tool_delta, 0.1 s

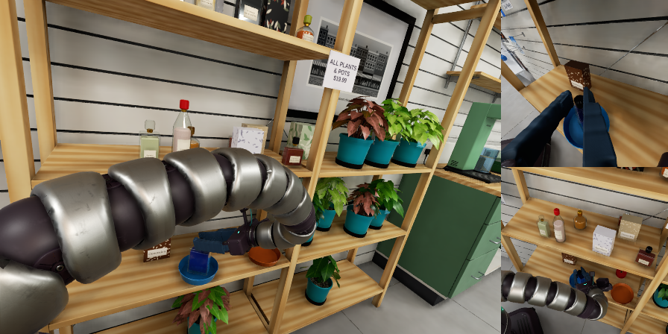R -88 499 717, -85 41 34, 37 -1 93, 26. Camera 1200, 5 30 95, 99 -15 0

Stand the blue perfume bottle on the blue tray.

R499500501500500500524
